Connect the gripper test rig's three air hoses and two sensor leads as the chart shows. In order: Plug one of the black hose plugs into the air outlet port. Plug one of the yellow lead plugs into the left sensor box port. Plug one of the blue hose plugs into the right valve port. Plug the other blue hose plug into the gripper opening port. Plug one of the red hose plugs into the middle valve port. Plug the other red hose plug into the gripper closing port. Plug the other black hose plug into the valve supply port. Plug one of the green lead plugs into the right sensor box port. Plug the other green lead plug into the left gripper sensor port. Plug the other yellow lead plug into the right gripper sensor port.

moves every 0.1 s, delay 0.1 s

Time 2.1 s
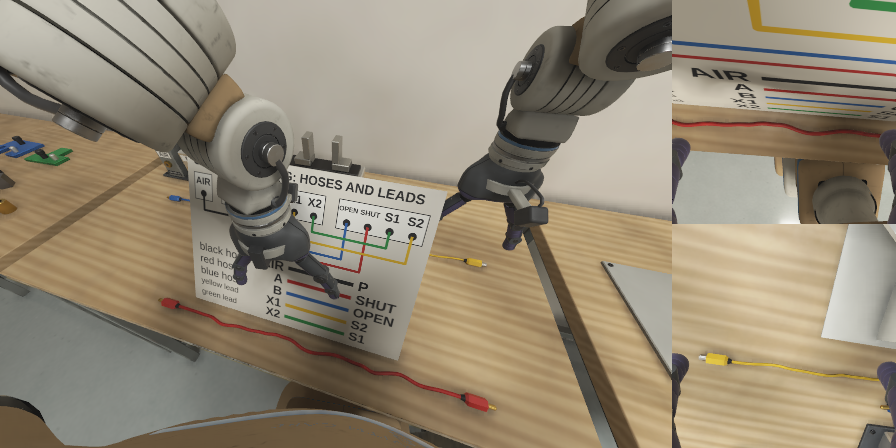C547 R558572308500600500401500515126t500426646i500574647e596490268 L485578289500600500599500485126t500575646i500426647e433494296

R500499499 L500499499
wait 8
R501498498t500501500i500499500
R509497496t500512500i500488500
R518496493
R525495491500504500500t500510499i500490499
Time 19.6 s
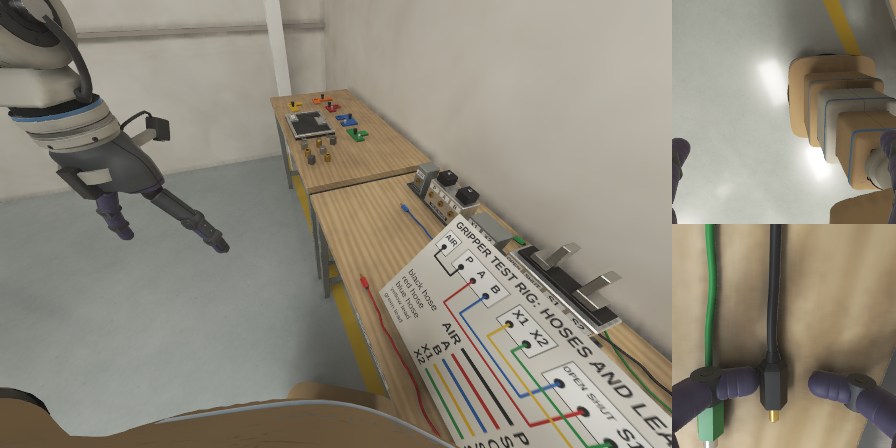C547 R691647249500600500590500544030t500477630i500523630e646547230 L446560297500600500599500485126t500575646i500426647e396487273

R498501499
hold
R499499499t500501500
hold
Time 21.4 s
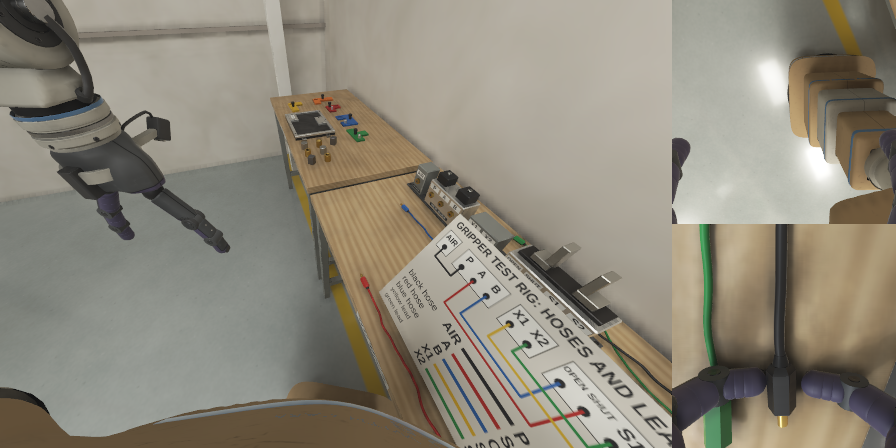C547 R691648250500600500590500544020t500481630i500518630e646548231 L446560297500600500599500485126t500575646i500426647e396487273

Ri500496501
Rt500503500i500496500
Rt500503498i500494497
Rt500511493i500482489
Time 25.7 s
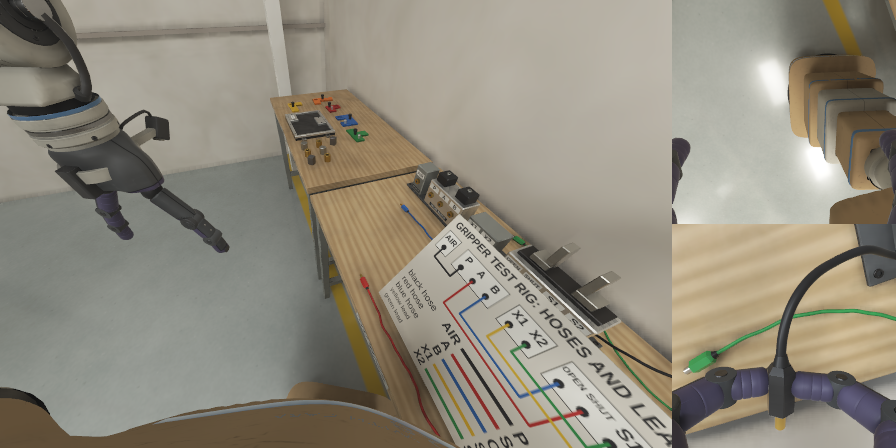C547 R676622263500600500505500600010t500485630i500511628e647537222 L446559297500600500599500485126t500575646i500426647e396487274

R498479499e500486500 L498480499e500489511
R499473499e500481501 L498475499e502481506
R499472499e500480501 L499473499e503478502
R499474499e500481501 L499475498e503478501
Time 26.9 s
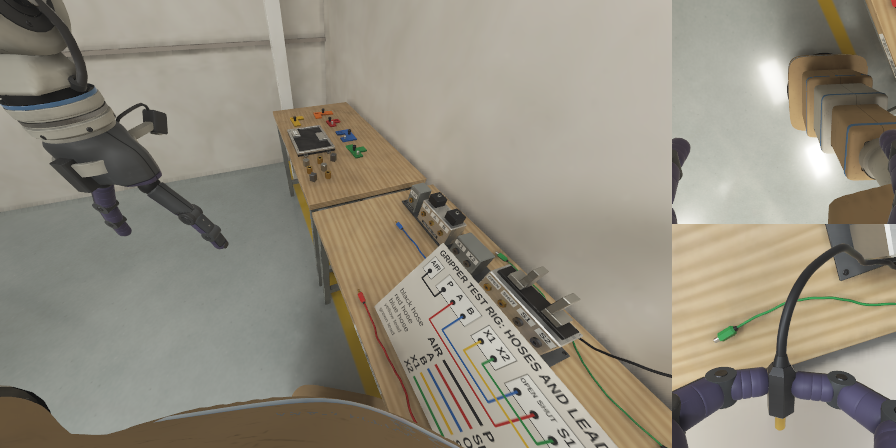C547 R676620264500600500505500600010t500485630i500511628e647540222 L446558298500600500599500485126t500575646i500426647e396491277

R498476499e500478501 L498478499e502478501
R499477499e500479501 L499478499e502478501
R499479498e500481502 L499480499e501480502
R498478499e500480502 L499479499e501479501
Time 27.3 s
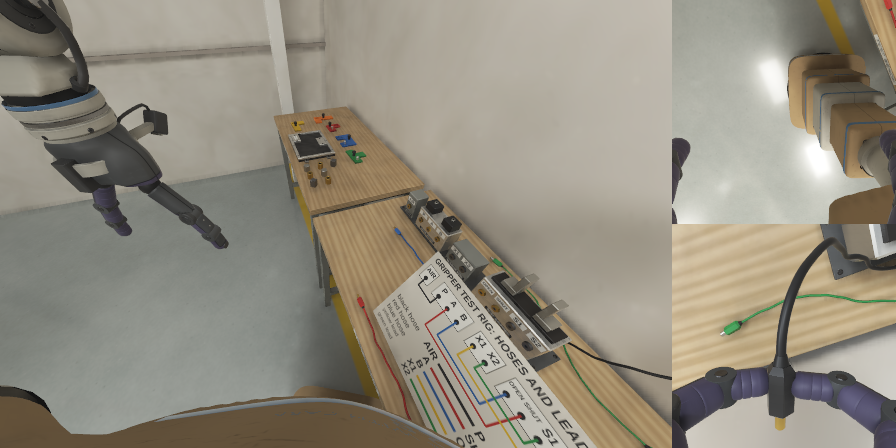C547 R676620264500600500505500600010t500485630i500511628e647540222 L446558298500600500599500485126t500575646i500426647e396491277

R498480499e500482502 L498482498e500480502
R498486499e500484502 L498487498e500484503
R498492499 L498493499e501491503
hold
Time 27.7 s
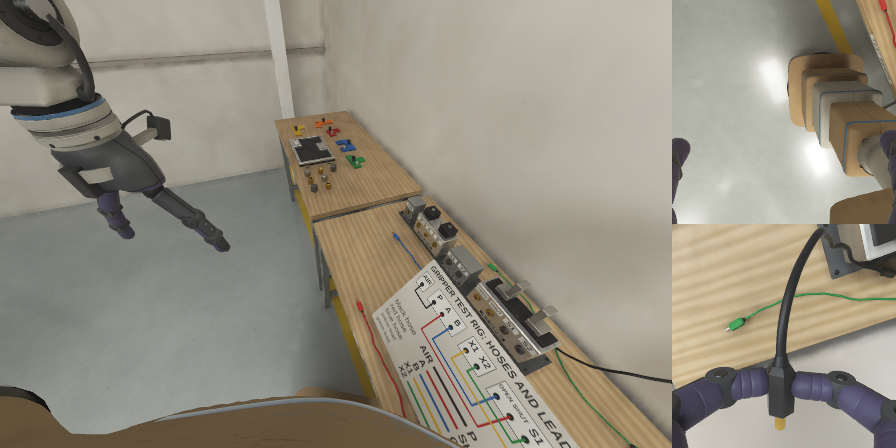C547 R676622264500600500505500600010t500485630i500511628e647540222 L446560298500600500599500485126t500575646i500426647e395491278

hold
hold
hold
B499501500
B495507498
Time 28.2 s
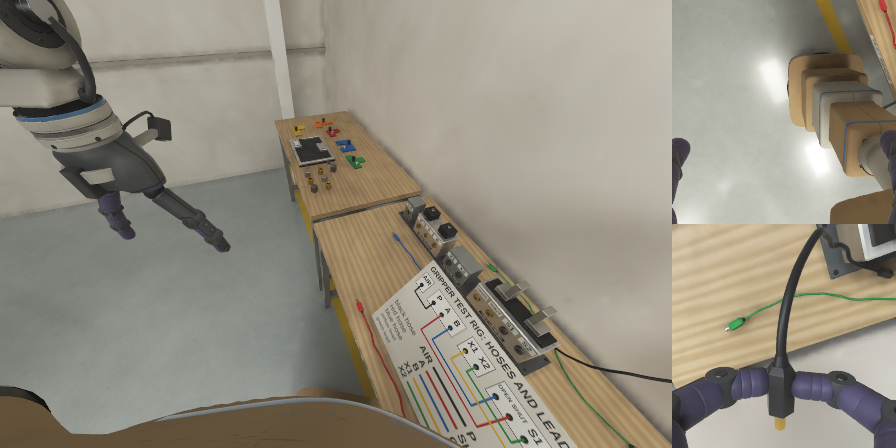C547 R676622264500600500505500600010t500485630i500511628e647539222 L446560298500600500599500485126t500575646i500426647e395491278

B488515494
B481524490
R495496496 B475533486
B470539483
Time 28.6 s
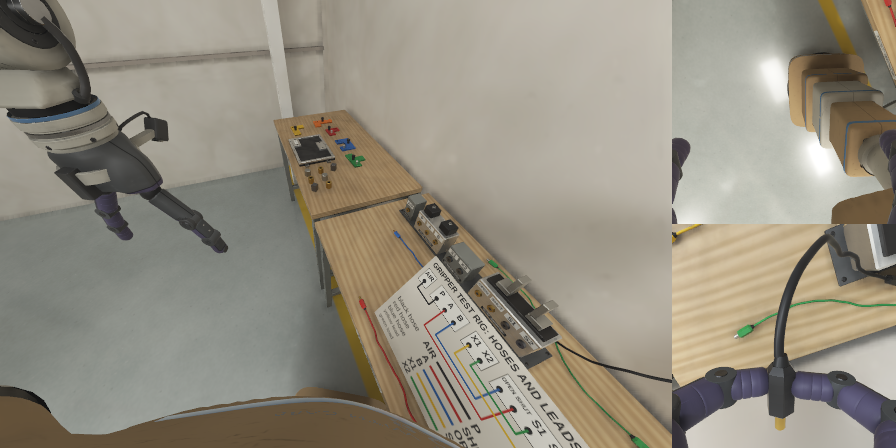C547 R675622263499600500505500600010t500485630i500511628e645539220 L445560297500600500599500485126t500575646i500426647e392491276

B468542482
L501499500 B468543482
B469541483
B471537485
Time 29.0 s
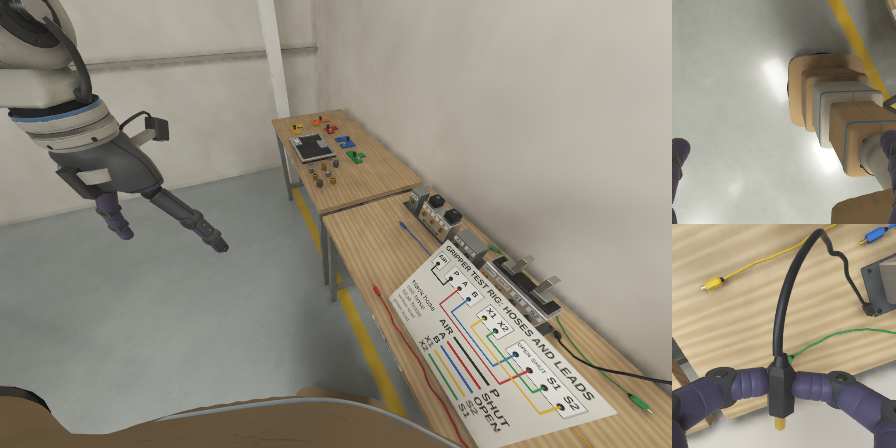C547 R676622264500600500505500600010t500485630i500511628e648539223 L446560298500600500599500485126t500575646i500426647e395491279

B476531487
B483522490
B489514494
hold
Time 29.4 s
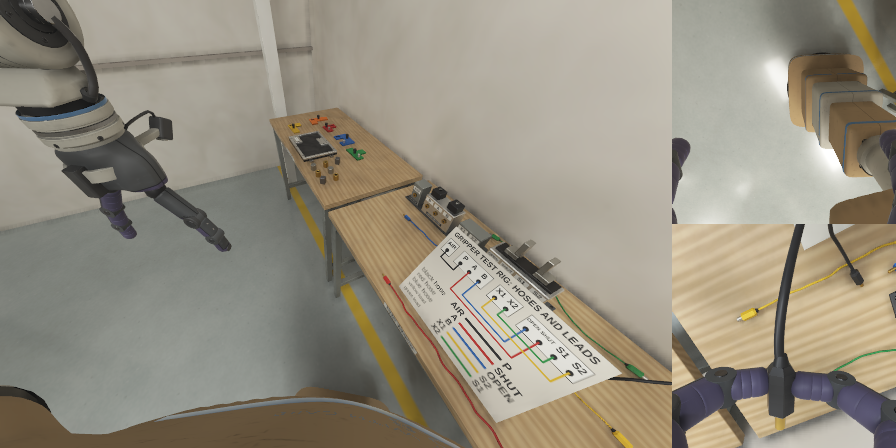C547 R676622264500600500505500600010t500485630i500511628e648540224 L447560298500600500599500485126t500575646i500426647e397491279

hold
hold
hold
hold
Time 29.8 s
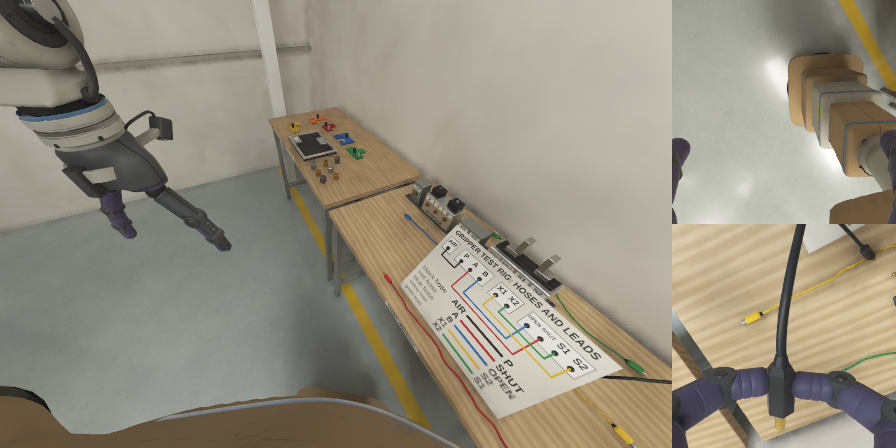C547 R676622264499600500505500600010t500485630i500511628e647540223 L446560298500600500599500485126t500575646i500426647e395490278

hold
hold
hold
hold
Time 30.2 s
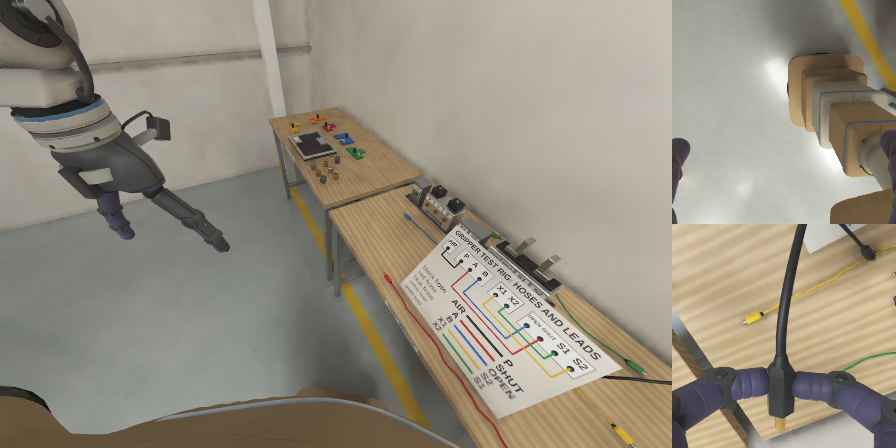C547 R676622264500600500505500600010t500485630i500511628e647539222 L446560298500600500599500485126t500575646i500426647e395491278

hold
hold
hold
B501501501
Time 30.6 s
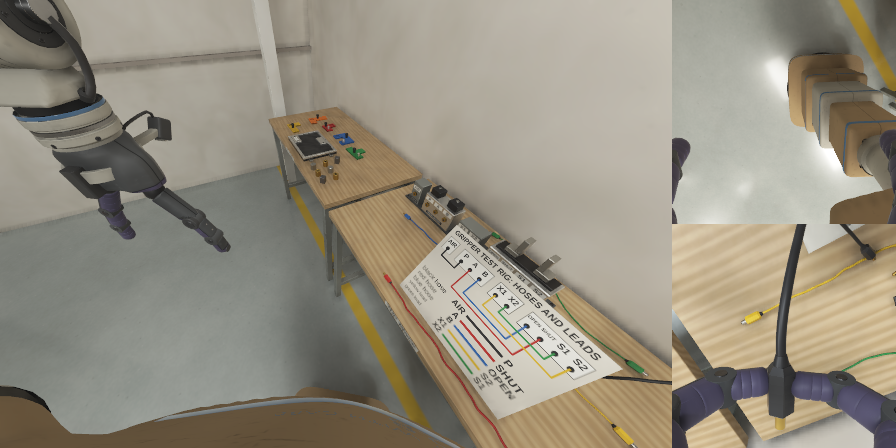C547 R676622264499600500505500600010t500485630i500511628e647539222 L446560298500600500599500485126t500575646i500426647e395491278

B505502502
B509503503
B512504505
B516506507
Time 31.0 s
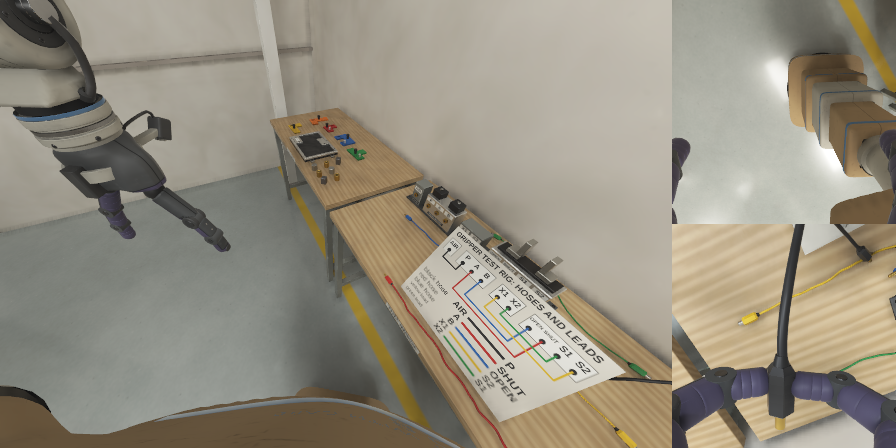C547 R676622264500600500505500600010t500485630i500511628e647540224 L446560298500600500599500485126t500575646i500426647e395491279

B520507508
B523508509
B526510511
B530511513
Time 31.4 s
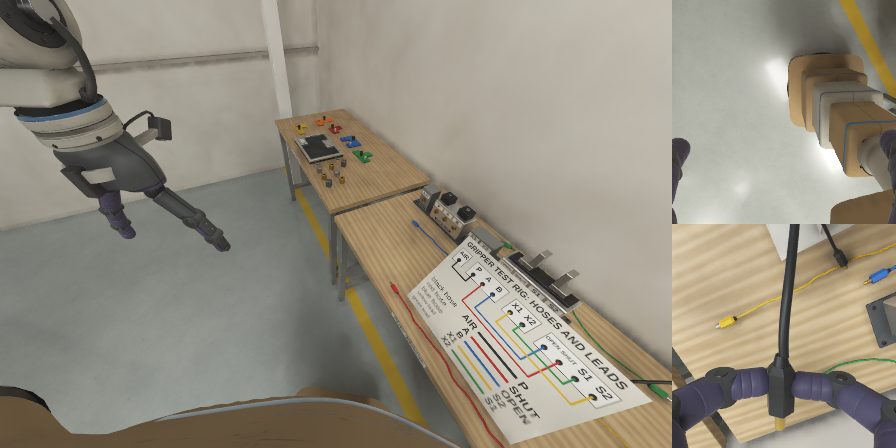C547 R676622264500600500505500600010t500485630i500511628e647540223 L446560298500600500599500485126t500575646i500426647e395491279

B533512514
B535513515
B538515516
B540515517
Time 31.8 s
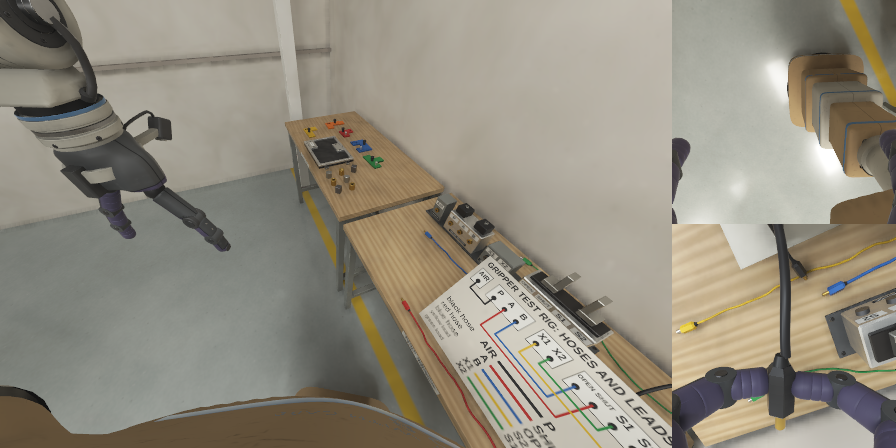C547 R676622264499600500505500600010t500485630i500511628e647540223 L446560298500600500599500485126t500575646i500426647e395491279

B542516518
B545517518
B546517519
B547517520
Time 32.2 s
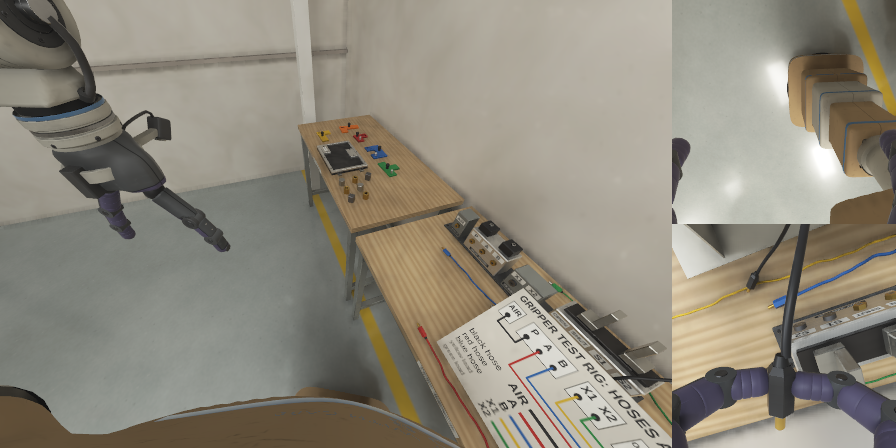C547 R676622264500600500505500600010t500485630i500511628e647540223 L446560298500600500599500485126t500575646i500426647e395491278

B548518520
B549518520
B549518520
B548518521
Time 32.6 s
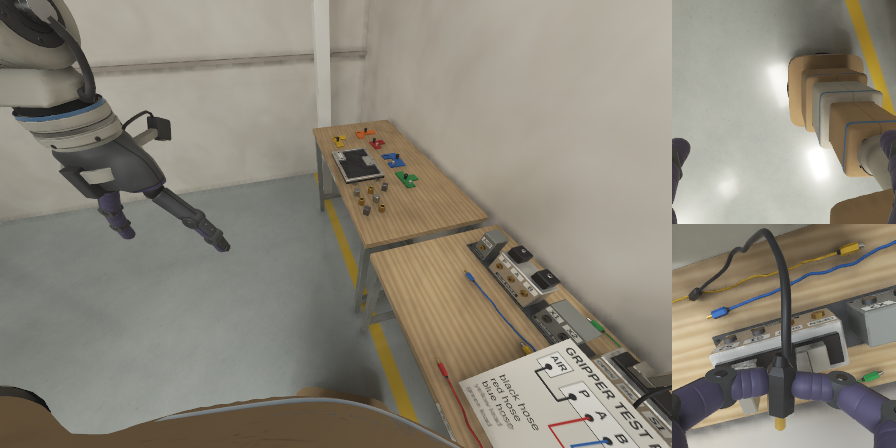C547 R676622264500600500505500600010t500485630i500511628e647539222 L446560298500600500599500485126t500575646i500426647e395491278

B548519521
B548519520
B548518519
B546517519
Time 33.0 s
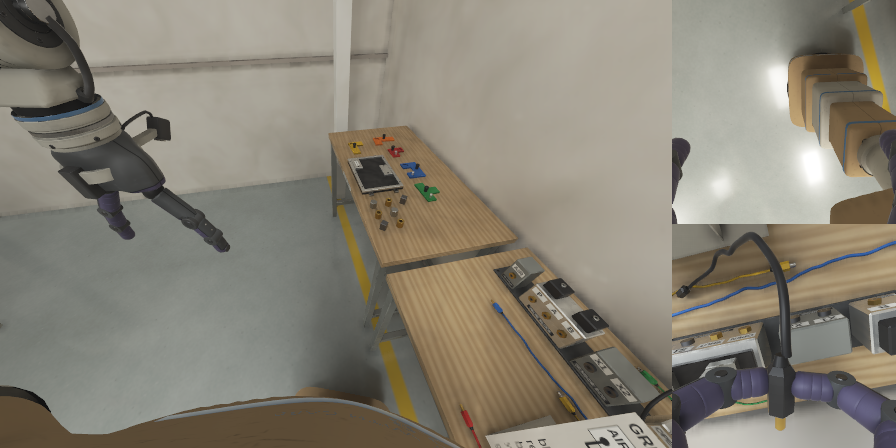C547 R676622264500600500505500600010t500485630i500511628e647539222 L446560298500600500599500485126t500575646i500426647e395491278

B544516519
B544516519
B542515517
B539515516
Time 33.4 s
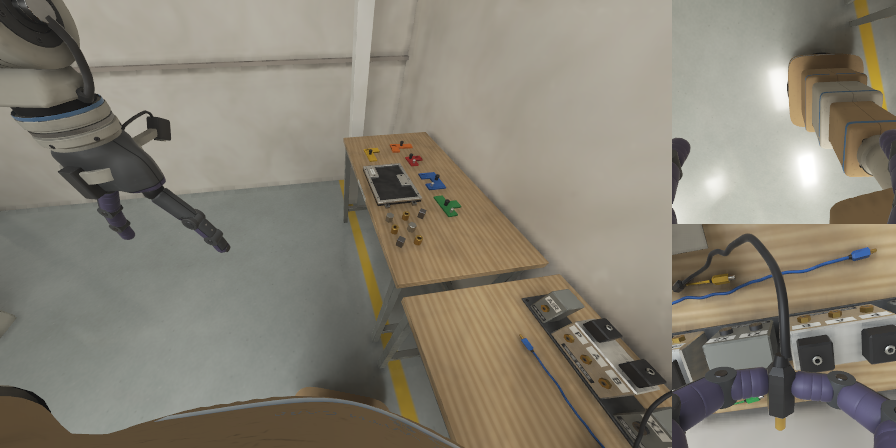C547 R676622264499600500505500600010t500485630i500511628e647539222 L446560298500600500599500485126t500575646i500426647e395490278

B536514515
B533512514
B531511513
B528510512
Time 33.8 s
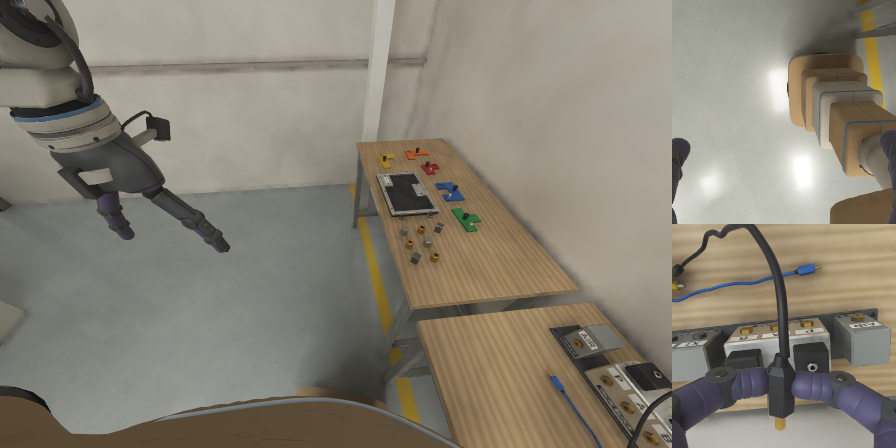C547 R676622263500600500505500600010t500485630i500511628e647539221 L446560298500600500599500485126t500575646i500426647e395490277

B524509510
B520508508
B517506507
B514505506
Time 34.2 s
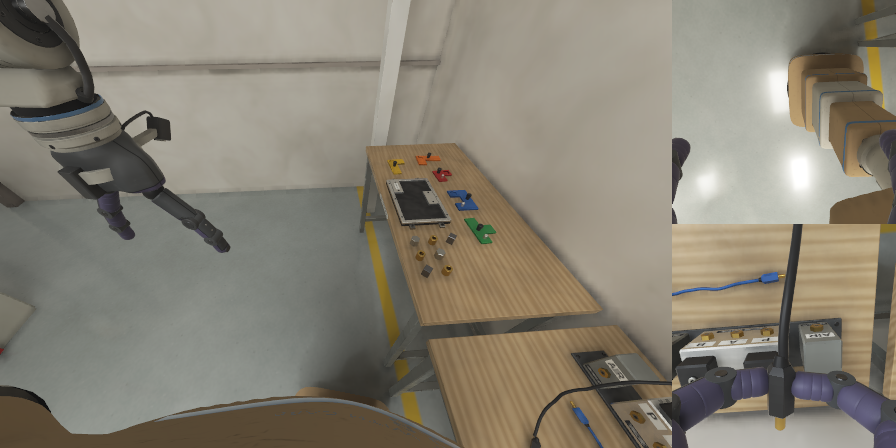C547 R676622263499600500505500600010t500485630i500511628e647539221 L446560297500600500599500485126t500575646i500426647e395490277

B510504504
B506502503
hold
hold
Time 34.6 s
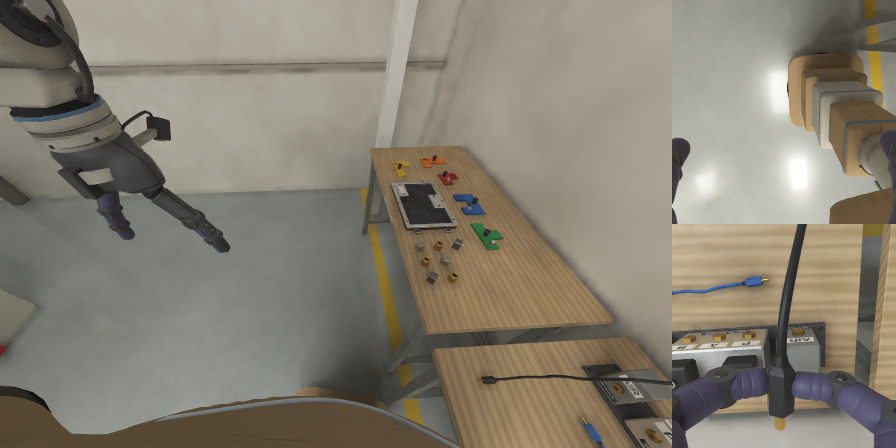C547 R676622263500600500505500600010t500485630i500511628e647539221 L446560297500600500599500485126t500575646i500426647e395490277

hold
hold
hold
hold
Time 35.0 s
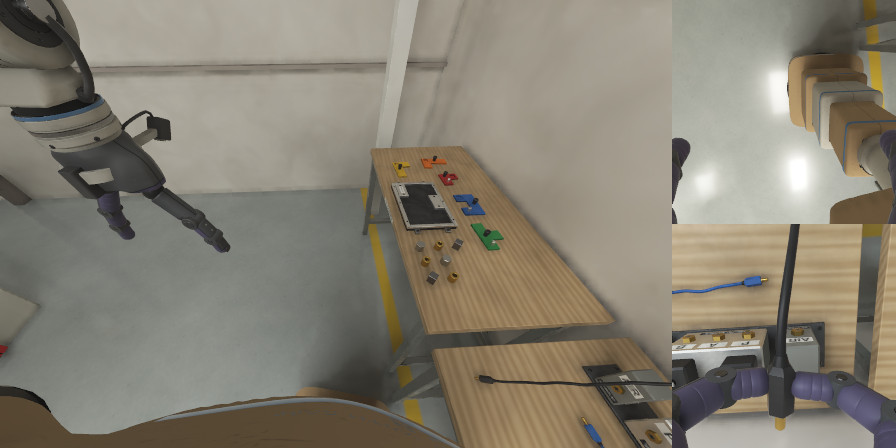C547 R676622264500600500505500600010t500485630i500511628e647539222 L446560298500600500599500485126t500575646i500426647e395491278

hold
hold
hold
hold
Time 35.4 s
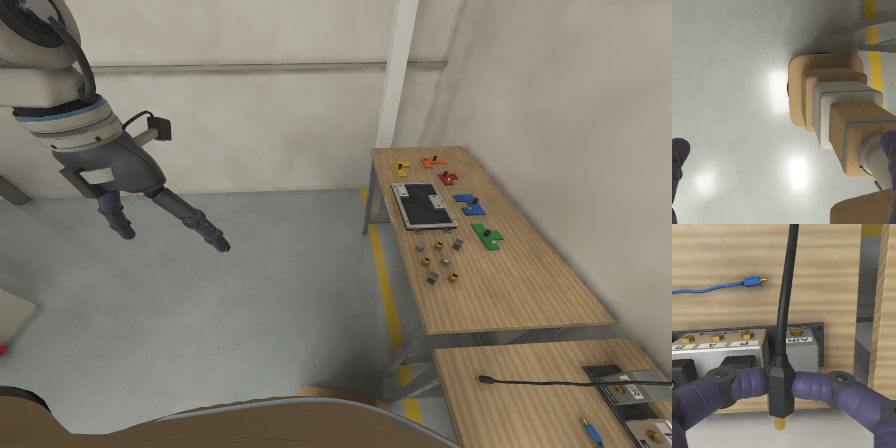C547 R676622264500600500505500600010t500485630i500511628e647539222 L446560298500600500599500485126t500575646i500426647e395491278

R498500499 L498500499
R498504499e500507502 L498505499e501506501
R499510499e500513502 L499511499e501512501
R499516498e500519502 L499517498e502518501
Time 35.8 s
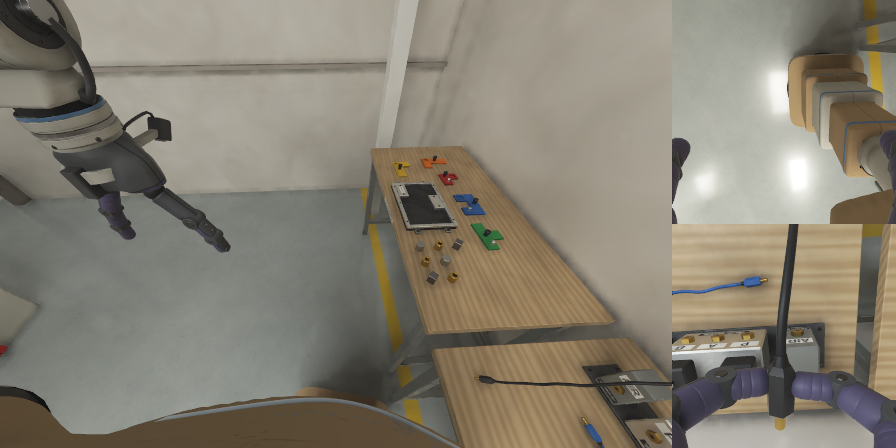C547 R676622264500600500505500600010t500485630i500511628e647540222 L446560298500600500599500485126t500575646i500426647e395491278

R498520499e500521502 L499521498e501521502
R498525499e500523502 L498526499e500524504
R499522499e500522502 L498523499e500522503
R499519499e500521502 L498520499e501521501
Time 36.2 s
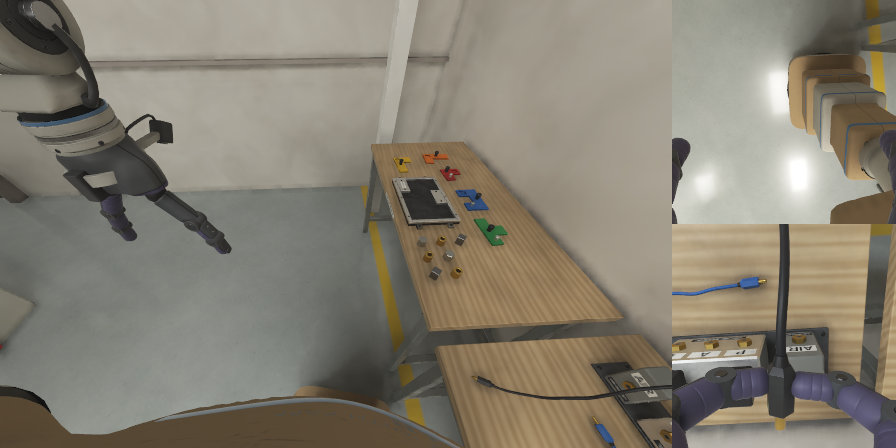C547 R676624264499600500505500600010t500485630i500511628e647540222 L446561298500600500599500485126t500575646i500426647e395491279

R498518498e500521501 L499519498e501521500
R498518499e500521501 L499520498e502521501
R499519499e500522502 L499520499e501521501
R499521499e500523503 L498522499e501522502
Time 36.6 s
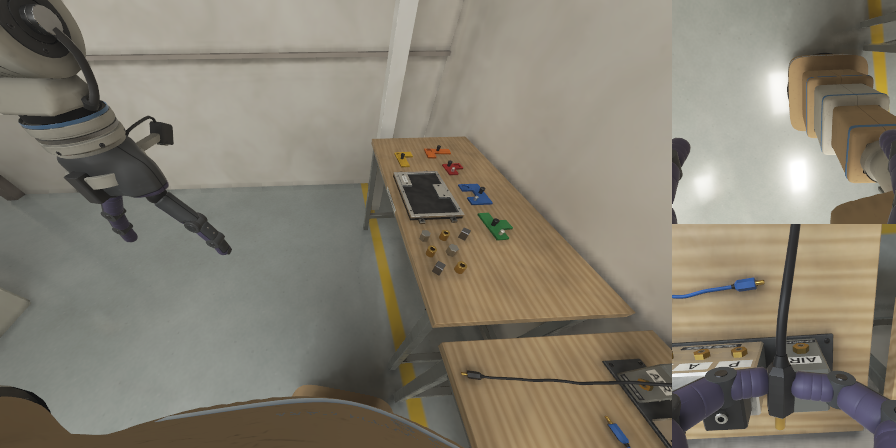C547 R676623264500600500505500600010t500485630i500511628e647540222 L446561298500600500599500485126t500575646i500426647e395491279

R498519499e500521502 L498520499e501521501
R498520499e500522502 L498521499e501521501
R499518499t500521485i500473482e500521502 L499519499e501520501
R499519498e500521502 L499520498e501520501
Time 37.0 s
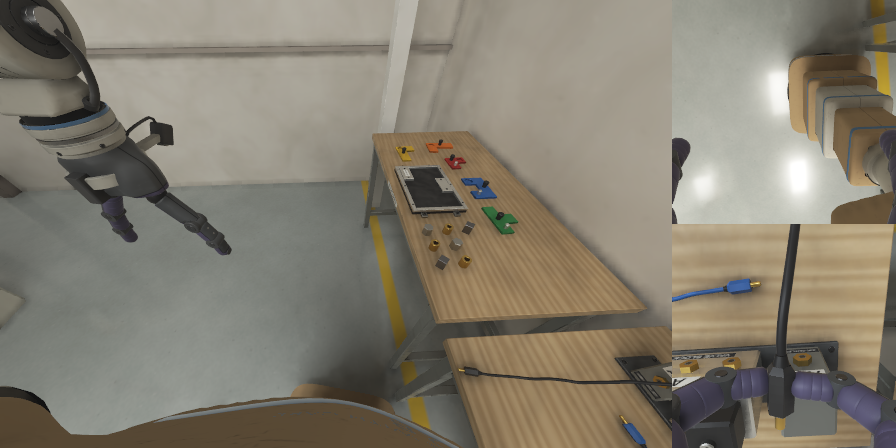C547 R676624264500600500505500600010t500485630i500511628e647540222 L446562298500600500599500485126t500575646i500426647e395491279

R499518499e500521502 L499519498e501520501
R498518499e500520502 L499519499e501520501
R498517499e500520502 L498518499e501520501
R499514499e500520501 L498515499e502519500
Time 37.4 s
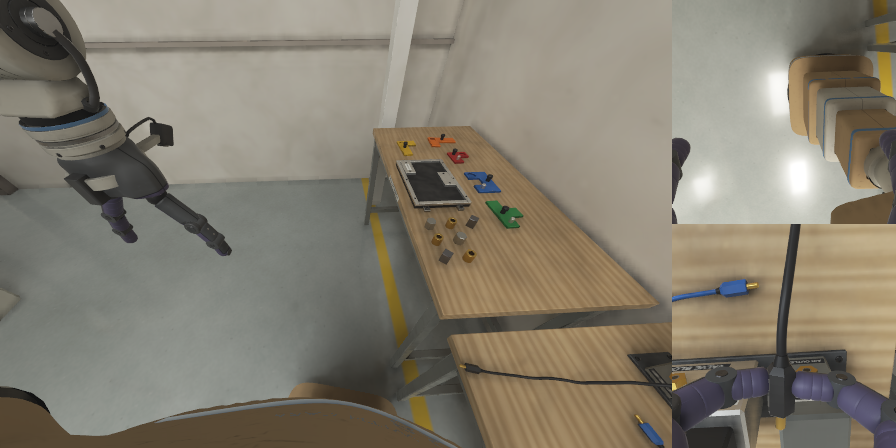C547 R676624263499600500505500600010t500485630i500511628e647540222 L446562298500600500599500485126t500575646i500426647e395491279

R499508499e500515501 L499509499e502513499
hold
hold
hold
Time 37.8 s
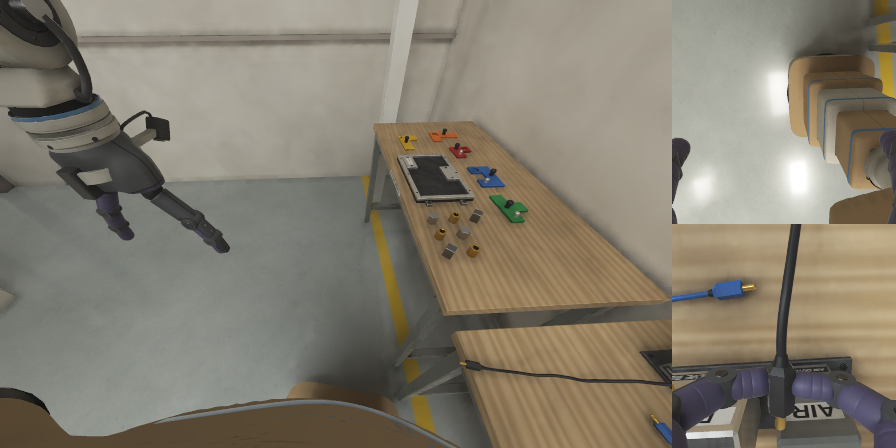C547 R676622263500600500505500600010t500485630i500511628e647540221 L446560297500600500599500485126t500575646i500426647e395491278

hold
hold
R496506504500499501500
R493514509500497501500
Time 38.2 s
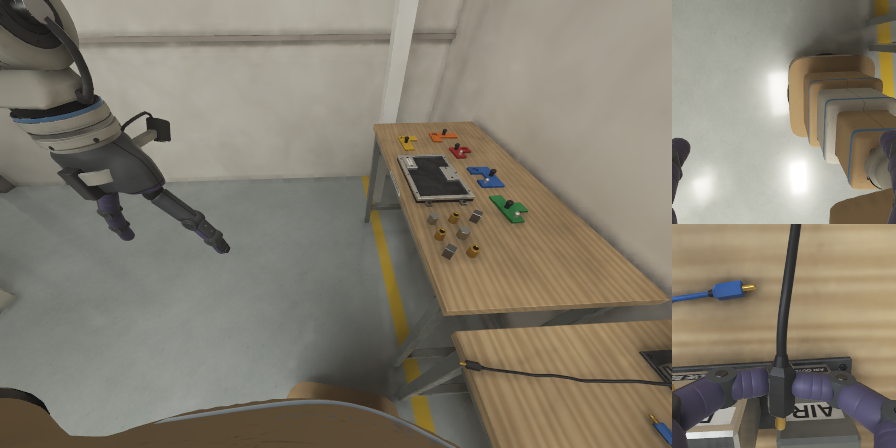C547 R676622263500600500505500600010t500485630i500511628e647540222 L446560297500600500599500485126t500575646i500426647e395491278

R493522511500496501500
R494526510500496502500
R496524505501496502500
R499520501501496501500
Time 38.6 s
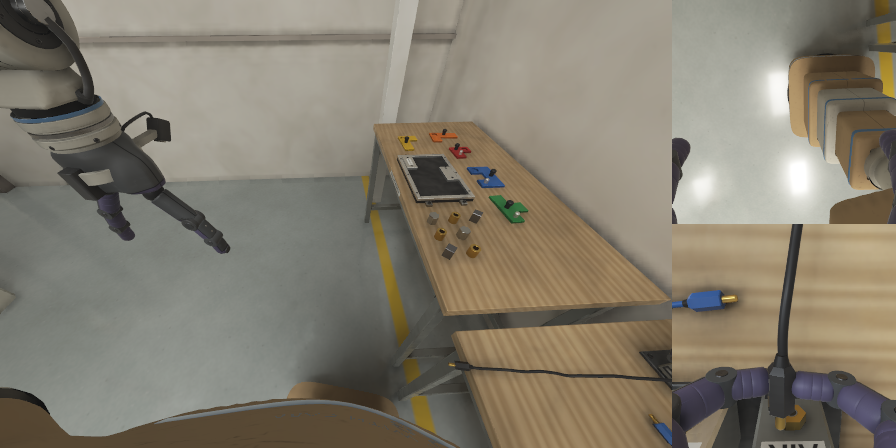C547 R673631268497600499500501600010t500485630i500511628e647543228 L446560297500600500599500485126t500575646i500426647e395491278

R500510499
hold
hold
hold
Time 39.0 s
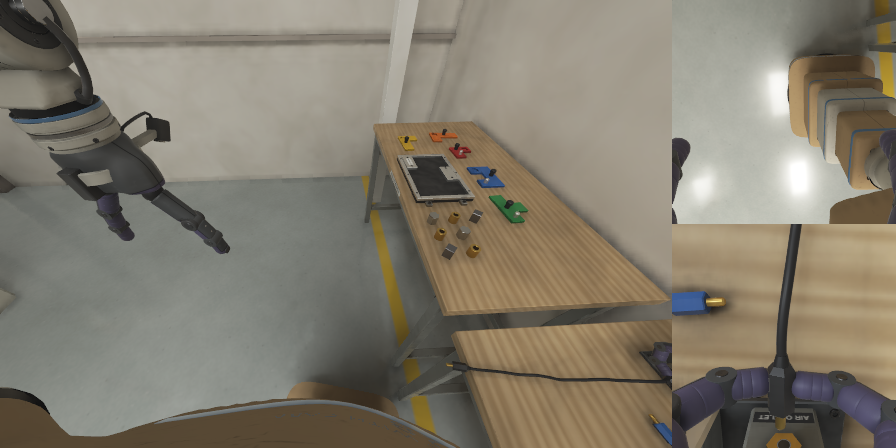C547 R673637268496600500496500600010t500485630i500511628e646545230 L446560297500600500599500485126t500575646i500426647e395491278

hold
R501498501500500499500
R503498502500501498500
R504498501500501498500
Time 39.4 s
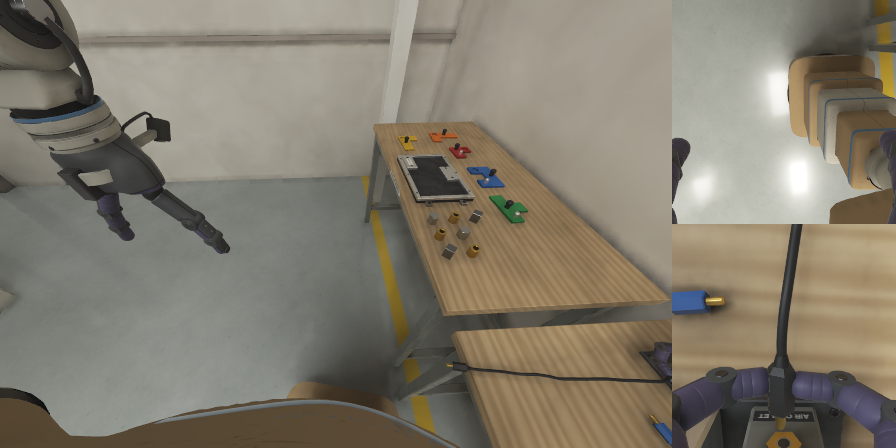C547 R674637268496600500496500600010t500485630i500511628e646545230 L446560297500600500599500485126t500575646i500426647e395491278

R504498500
R503498500
R502498499
R503499499
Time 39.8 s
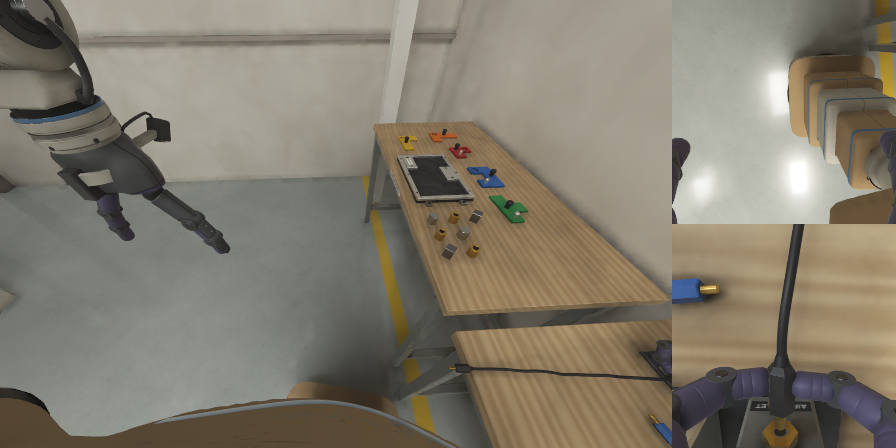C547 R676637269498600500497500600010t500485630i500511628e646546232 L446560297500600500599500485126t500575646i500426647e395491278

R503499499
R503498499
R504497499
hold
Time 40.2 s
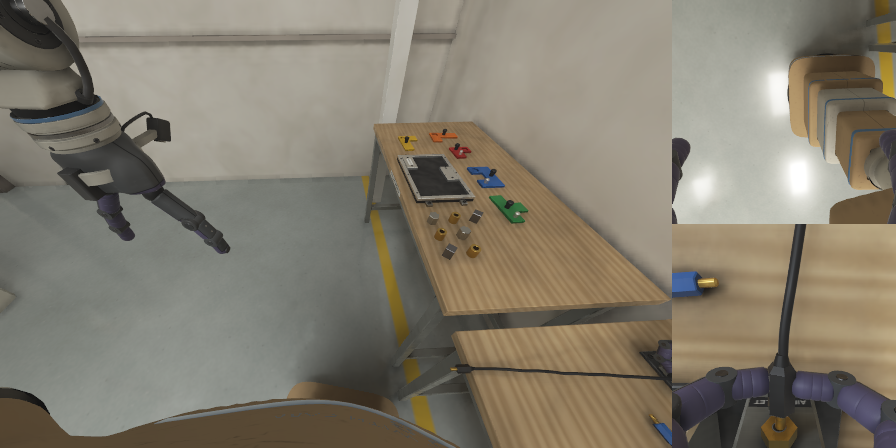C547 R677637269498600500497500600010t500485630i500511628e645546233 L446560297500600500599500485126t500575646i500426647e395491278

hold
R501498499
hold
hold
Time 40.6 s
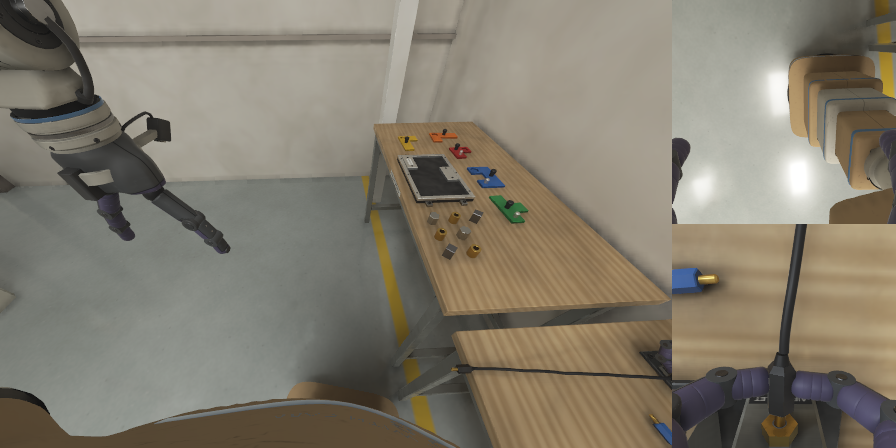C547 R678637269498600500497500600010t500485630i500511629e645546234 L446560297500600500599500485126t500575646i500426647e396491278

hold
R498498499
R495497498
R492497498
R491498498
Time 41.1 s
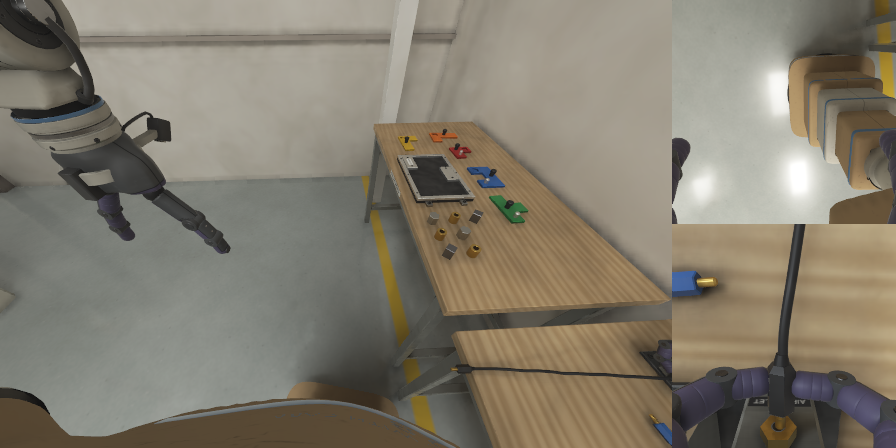C547 R677637269498600500497500600010t500485630i500511629e646546233 L446560297500600500599500485126t500575646i500426647e395491278

hold
R496498499
hold
hold
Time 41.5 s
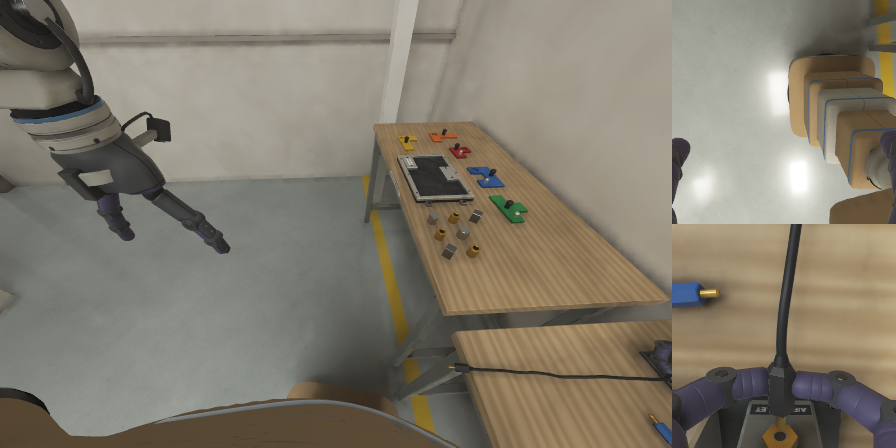C547 R675637269498600500497500600010t500485630i500511629e646546231 L446560297500600500599500485126t500575646i500426647e395491278

hold
hold
R499498499
R501498499
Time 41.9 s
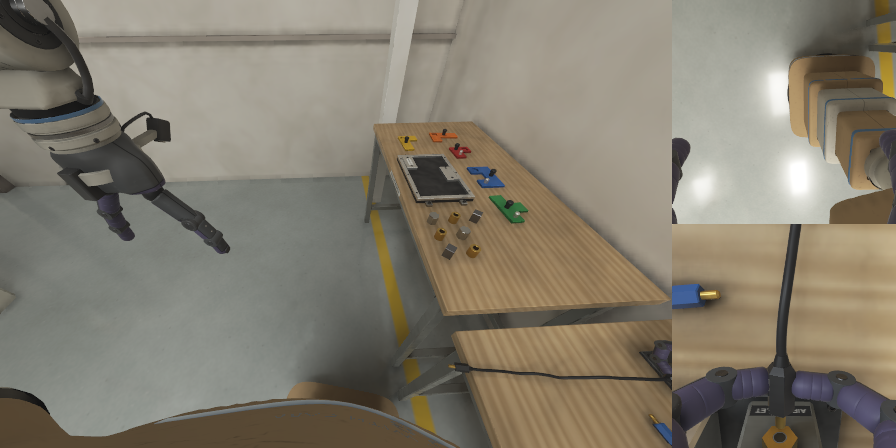C547 R675637269498600500497500600010t500485630i500511629e646546231 L446560297500600500599500485126t500575646i500426647e395491278

R503498499
R503499499
R503499499
R503498499
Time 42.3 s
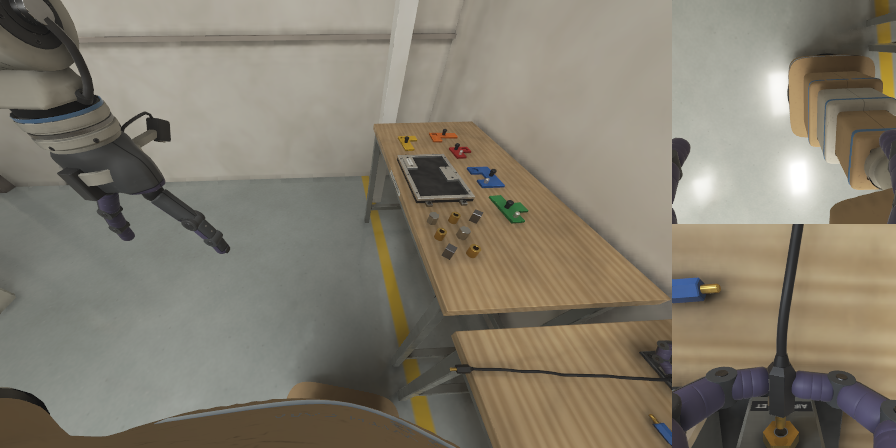C547 R676637269498600500497500600010t500485630i500511629e646546232 L446560297500600500599500485126t500575646i500426647e395491278

R503497499
R504498499
R504498499
hold
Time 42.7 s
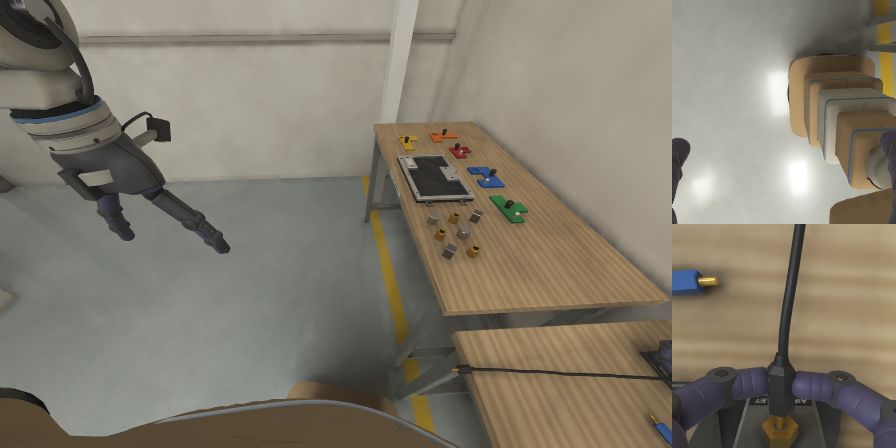C547 R678637269498600500497500600010t500485630i500511629e645546234 L446560297500600500599500485126t500575646i500426647e395491278

hold
hold
hold
hold
R498498498
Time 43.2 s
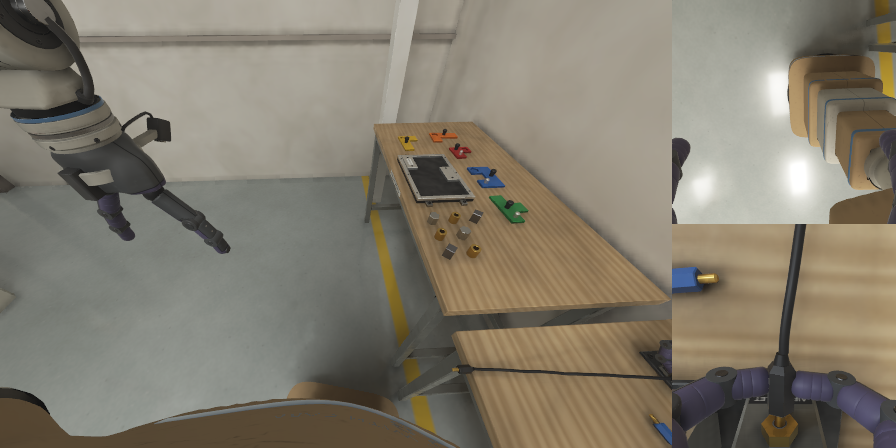C547 R678637269498600500497500600010t500485630i500511629e645547234 L446560297500600500599500485126t500575646i500426647e396491278

R495498498
R493498498
R492497498
R493497498
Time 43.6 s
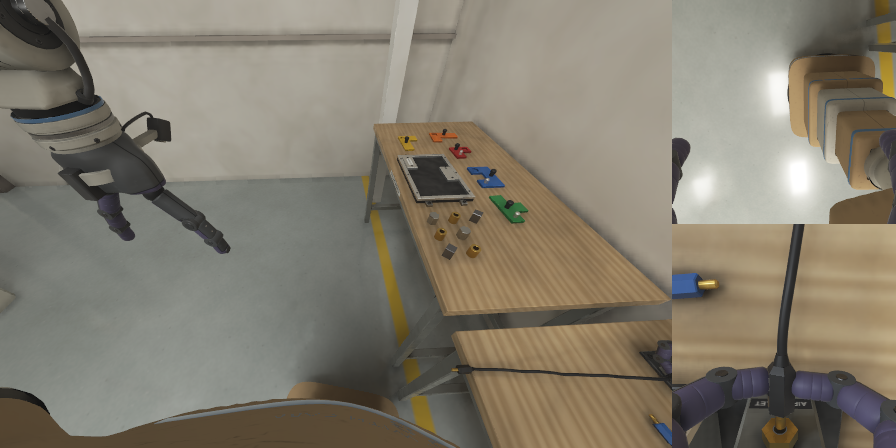C547 R676637269498600500497500600010t500485630i500511629e646546232 L446560297500600500599500485126t500575646i500426647e395491278

hold
hold
hold
hold
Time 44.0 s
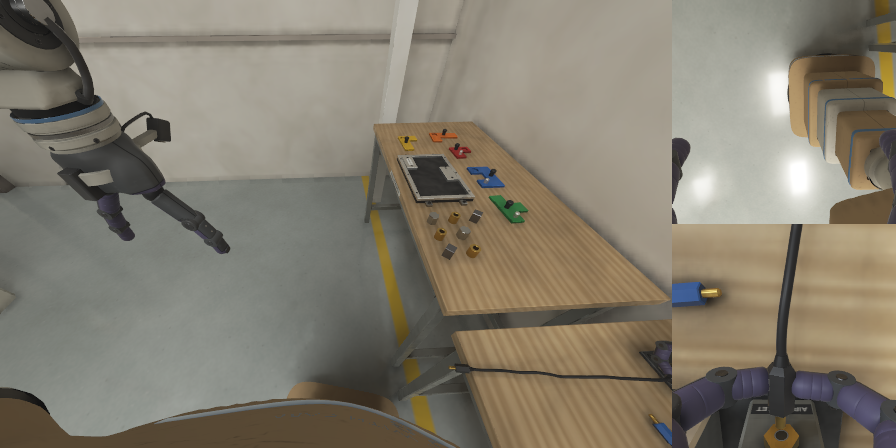C547 R675637269498600500497500600010t500485630i500511629e646546231 L446560297500600500599500485126t500575646i500426647e395491278

R501500500
R503501500
R503500500
R503498499
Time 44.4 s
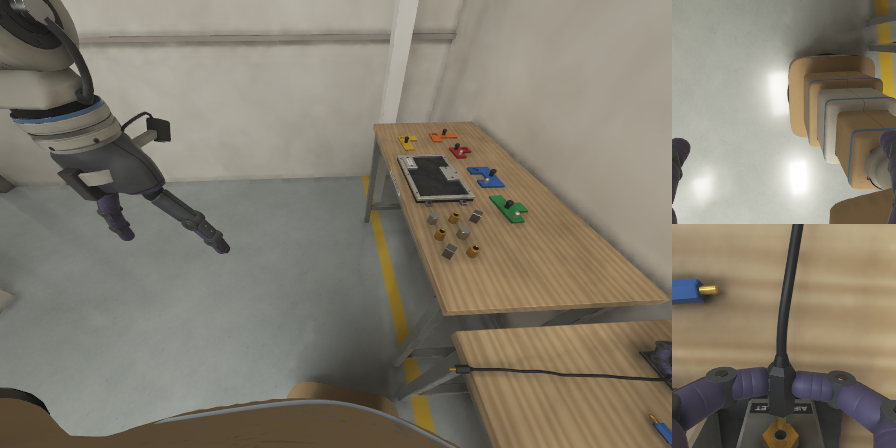C547 R676638269498600500497500600010t500485630i500511629e646546232 L446560297500600500599500485126t500575646i500426647e395491278

R503498499
R503498499
R503498499
R505498499
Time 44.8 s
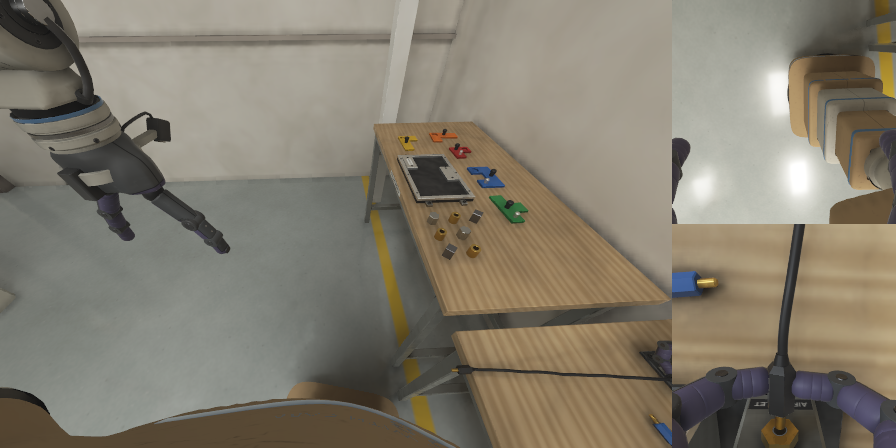C547 R677638269498600500497500600010t500485630i500511629e645547233 L446560297500600500599500485126t500575646i500426647e395491278

hold
hold
hold
R502498499
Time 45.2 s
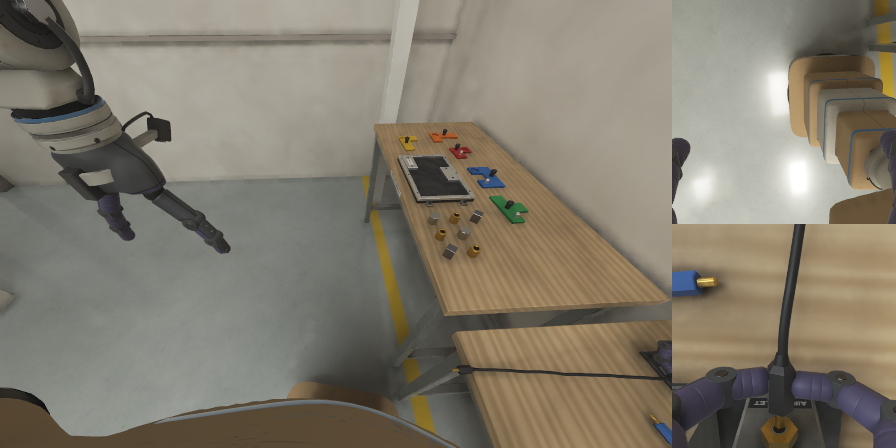C547 R678638269498600500497500600010t500485630i500511629e646547235 L447560297500600500599500485126t500575646i500426647e396491278

R499498498
R495498498
R492498498
hold
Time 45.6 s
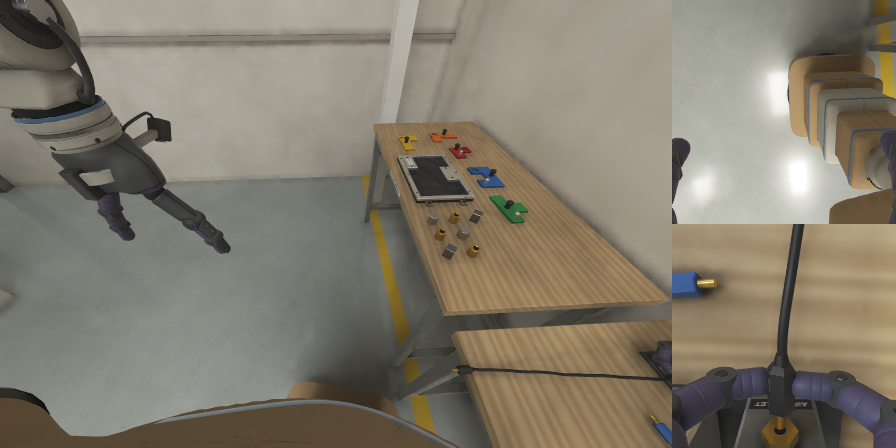C547 R677638269498600500497500600010t500485630i500511629e645546232 L446560297500600500599500485126t500575646i500426647e395491278

R496497499
hold
R498498499
hold
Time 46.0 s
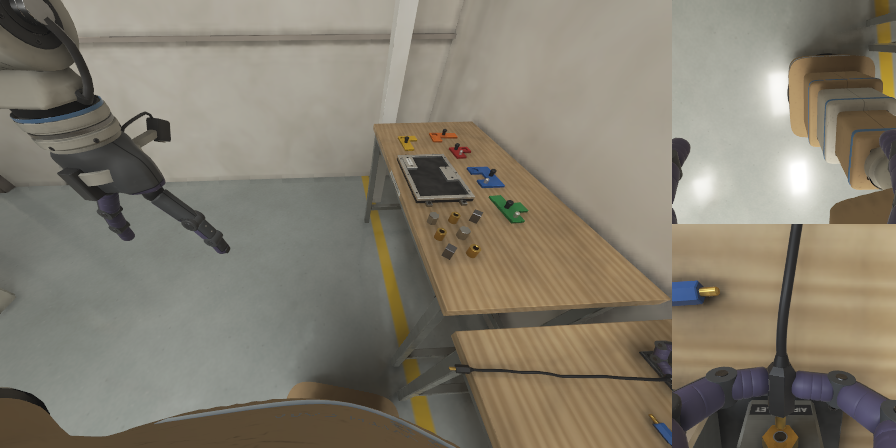C547 R675638269498600500497500600010t500485630i500511629e646546231 L446560297500600500599500485126t500575646i500426647e395491278

hold
R499497499
R501496499
R502497499
